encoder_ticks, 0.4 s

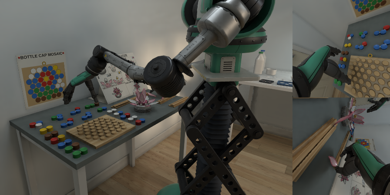R joints -42 18 42 94 101 -49 -143, 228 -529 44, 57 -41 -71, 58 82 -1, 23, tips 15 20 124, 15 74 126, 6 43 74, -10 40 66, -21 39 59. L joints 45 15 -56 85 14 -76 53, 549 14 166, 0 0 -100, -100 0 0, 96, tips 15 12 123, 21 -106 124, 4 -106 125, -13 -107 122, -28 -104 102. Torso joints 357. Base. Camera 279 882 476, 0 -95 -32, -100 0 1
1569,2249,2528,3119,3194,1492,418,23,15,20,124,15,74,126,6,43,74,-10,40,66,-21,39,59,2555,2220,1411,3016,2205,1181,2650,96,15,12,123,21,-106,124,4,-106,125,-13,-107,122,-28,-104,102,357,0,0,2048

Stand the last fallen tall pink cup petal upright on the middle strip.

1576,2249,2526,3111,3194,1493,413,24,15,20,124,15,75,126,6,43,74,-10,40,66,-21,39,59,2555,2220,1411,3015,2205,1181,2650,96,15,12,123,21,-106,124,4,-106,125,-13,-107,122,-28,-104,102,357,0,0,2048
